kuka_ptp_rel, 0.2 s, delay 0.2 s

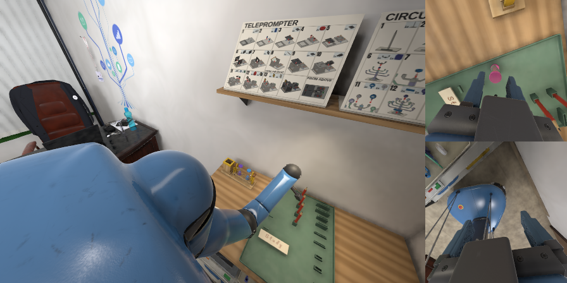R joints 0 -33 141 0 -109 0, 227 -215 848, 0 0 -100, 0 -100 0, 94. L joints 8 33 78 -11 -108 73, 617 326 904, 1 18 -98, 99 -11 0, 44. Torso joints 667. Base. Head 60 35. Camera 74 76 1610, 41 71 -57, 87 -50 0

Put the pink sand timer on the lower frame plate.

R: PTP_REL {A1 0.05, A2 0.01, A3 -0.01, A4 0.01, A5 0.00, A6 -0.05}
L: PTP_REL {A1 -0.07, A2 0.01, A3 -0.08, A4 -0.01, A5 0.05, A6 0.08}
